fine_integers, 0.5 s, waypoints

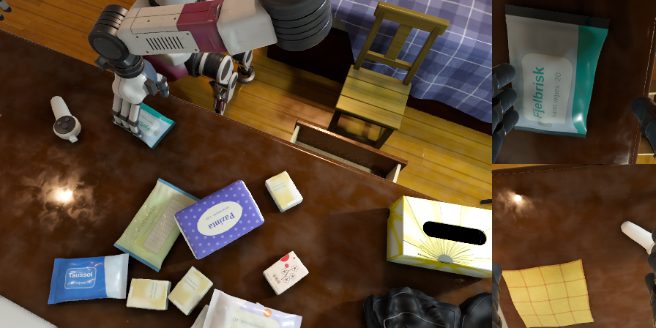R 540 -120 913, -3 -6 -100, 0 100 -6, 126, tips 0 -75 145, 23 74 147, 0 74 147, -23 74 147. L 520 220 705, 4 0 -100, -99 14 -4, 102, tips 0 62 145, 23 -57 147, 0 -58 147, -23 -59 147. Camera 823 617 1401, -36 -17 -92, -41 91 -1
53964,-11961,91334,-87,-31091,907,12610,0,-7535,14507,2303,7367,14672,0,7367,14672,-2303,7367,14672,51986,21982,70533,-20424,23479,-457,10246,0,6189,14482,2303,-5745,14687,0,-5827,14736,-2303,-5863,14688

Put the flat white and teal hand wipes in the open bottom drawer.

53987,-11971,91362,-85,-31092,905,12610,0,-7528,14510,2303,7360,14675,0,7360,14675,-2303,7360,14675,54360,21929,69858,-20359,23611,-353,10371,0,6176,14482,2303,-5984,14698,0,-5927,14636,-2303,-5963,14688
